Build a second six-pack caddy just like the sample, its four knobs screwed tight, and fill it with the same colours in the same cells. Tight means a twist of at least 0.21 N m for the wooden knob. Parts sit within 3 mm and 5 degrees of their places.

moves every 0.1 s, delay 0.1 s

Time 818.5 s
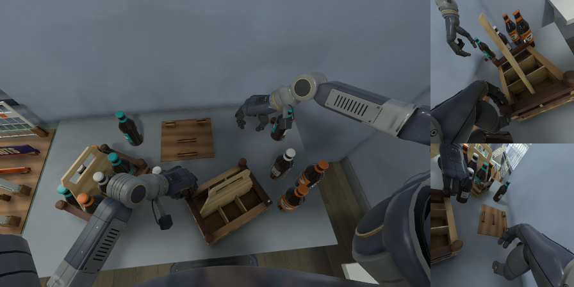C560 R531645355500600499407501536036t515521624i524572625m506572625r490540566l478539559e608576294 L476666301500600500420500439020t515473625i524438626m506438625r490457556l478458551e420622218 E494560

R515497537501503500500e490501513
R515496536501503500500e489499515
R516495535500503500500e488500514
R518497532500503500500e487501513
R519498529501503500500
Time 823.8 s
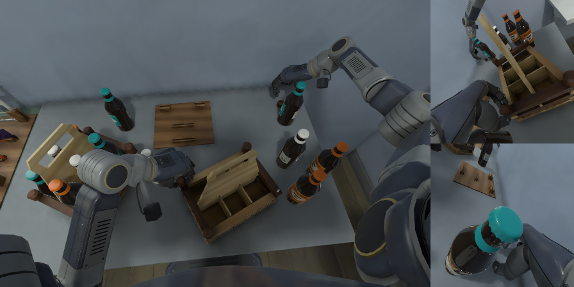C560 R565650389500600500409500542036t515521624i524572625m506572625r490540566l478539559e593580307 L476638301500600500420500439020t515473625i524438626m506437625r490457556l478458551e432628226 E494560

R499505498
R499505498500499500500
R499504499
R499504499
R500505499
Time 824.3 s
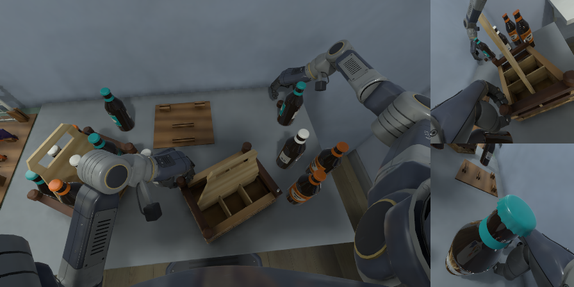C560 R564653389500600500409500541036t515521624i524572625m506572625r490540566l478539559e591581308 L476638301500600500420500439020t515473625i524438626m506437625r490457556l478458551e432628226 E494560

R500505498
R499505498
R500505499
R500504499
R499504498
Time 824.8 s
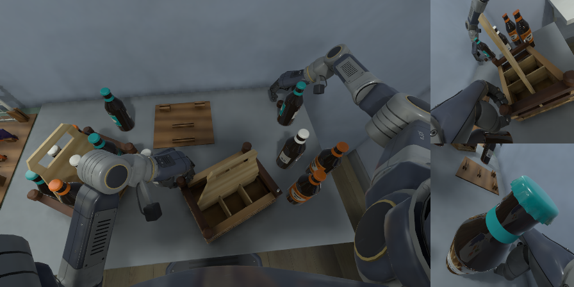C560 R565656389500600500409500541036t515521624i524572625m506572625r490540566l478539559e589583308 L476638301500600500420500439020t515473625i524438626m506437625r490457556l478458551e432628226 E494560

R499504498
R500504499
R500505499
R499505498
R499504498
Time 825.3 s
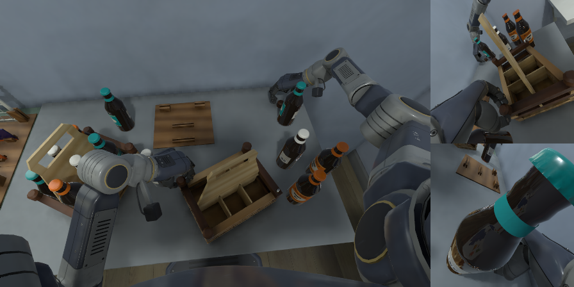C560 R565659389500600500409500541036t515521624i524572625m506572625r490540566l478539559e587584309 L476638301500600500420500439020t515473625i524438626m506437625r490457556l478458551e432628226 E494560

R499502499
hold
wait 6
Rt500504500i500496500m500495500
hold
Rt500504500i500496500m500495500
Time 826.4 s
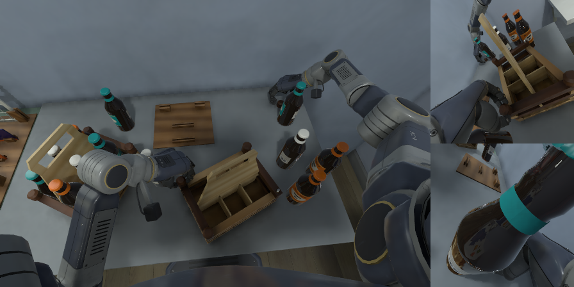C560 R564660389500600500409500541035t515521624i524571625m506571625r490540566l478539559e586585309 L476638301500600500420500439020t515473625i524438626m506437625r490457556l478458551e432628226 E494560

Rt500503500i500496500m500495500
Rt500503500i500496500m500495500
Rt500503500i500496500m500495500
Rt500499500i500496500m501500500
Ri500496500
